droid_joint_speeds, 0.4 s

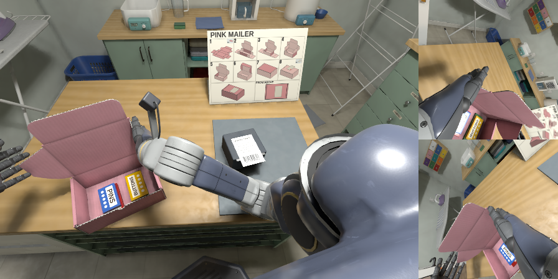R joints 18 25 -58 129 -3 -88 137, 457 10 1095, 54 80 -24, 61 -58 -54, 29, tips 55 104 75, 27 144 97, 4 153 102, -17 142 101, -40 123 85. L joints 56 37 -45 108 64 -78 83, 524 166 1097, 23 -94 -24, -78 -32 53, 30, tips 56 -104 74, 27 -144 97, 5 -154 102, -17 -146 95, -40 -122 85. Torso joints 616. Base. Head -32 52. Camera 97 -39 1471, 52 -33 -79, -53 -85 0

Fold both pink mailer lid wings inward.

[0.27, -0.10, 0.06, 0.05, 0.45, 0.19, -0.44, 0.70, 0.000, 0.000, 0.000, 0.000, 0.000, 0.000, 0.000, 0.000, 0.000, -0.002, 0.001, -0.006, 0.000, 0.000, 0.000, 0.02, -0.09, -0.03, 0.13, -0.16, 0.01, 0.14, 0.69, 0.000, 0.000, 0.000, 0.000, 0.000, 0.000, 0.000, 0.000, 0.000, -0.002, 0.003, 0.004, 0.000, 0.000, 0.000, 0.000, 0.000, 0.000, 0.000, 0.00, 0.00]
